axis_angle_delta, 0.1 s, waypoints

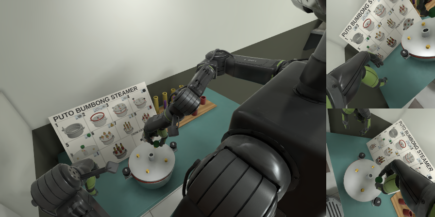R 349 128 987, 0 0 -100, 83 55 0, 9, tips 15 31 124, 15 65 125, 7 45 62, -10 43 56, -22 42 50. L 369 369 972, 0 0 -100, -93 35 0, 41, tips 15 -19 124, 23 -75 125, 6 -75 125, -10 -40 66, -22 -39 60. Base. Camera 11 356 1470, 61 -49 -62, -66 -75 -6

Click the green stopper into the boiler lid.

right position: 0.1 2.6 -1.6; rotation: 0.95 -0.31 0.07 0.2; gripper: 0.0; thumb: 0.1 0.6 -0.2; index: 0.1 -0.7 -0.2; middle: 0.0 -0.1 0.1; ring: 0.0 -0.1 0.0; little: 0.1 -0.1 0.1
left position: 0.0 0.0 0.0; rotation: 0.15 -0.09 0.98 0.6; gripper: 4.0; thumb: 0.0 0.0 0.0; index: 0.0 0.1 0.0; middle: 0.0 0.0 0.0; ring: 0.0 0.0 -0.1; little: 0.0 0.0 0.0
base: 0.0 0.1 0.0
